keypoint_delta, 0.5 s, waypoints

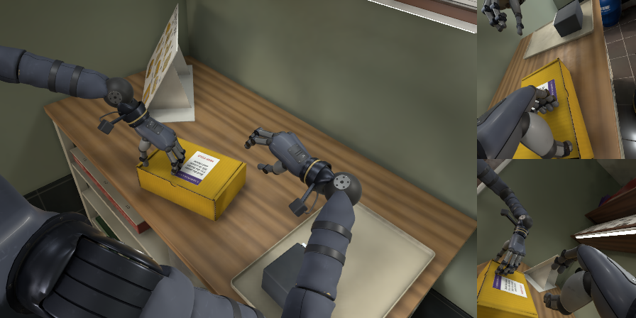R 59 567 664, -55 62 56, -43 -79 44, 43, tips 15 18 124, 24 76 126, 6 76 126, -10 41 66, -21 39 59. L -191 679 742, -7 100 2, -97 -7 24, 64, tips 15 -7 124, 21 -87 125, 4 -86 125, -12 -87 121, -27 -89 109. Base. Camera 1653, 2 66 75, 100 -3 0

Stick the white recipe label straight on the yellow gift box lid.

R500500500503504499499497503t500500500i500501500m500500500r500500500l500500500 L520502498487494509493503499t500501500i500500500m500498500r500499500 B500500500
